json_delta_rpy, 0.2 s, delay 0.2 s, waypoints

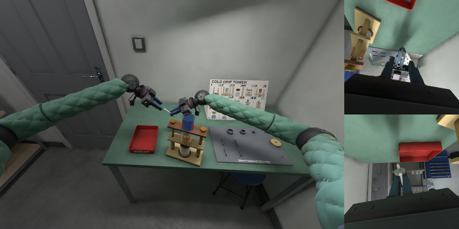R 782 -83 169, 12 83 -55, -99 4 -15, 7. L 771 -14 240, 9 -65 -75, 99 -3 15, 37. Base. Camera 149 -11 686, 76 -9 -64, -12 -99 0

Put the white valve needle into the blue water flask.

{"right": {"position": {"x": 0.1, "y": -0.2, "z": -0.1}, "grip": 0.04}, "left": {"position": {"x": 2.1, "y": -6.3, "z": -10.0}, "rotation": {"roll": 0.0, "pitch": 0.1, "yaw": 0.1}, "grip": 0.30}, "base": {"forward": 0.0, "left": 0.5, "turn_left": 0.0}}
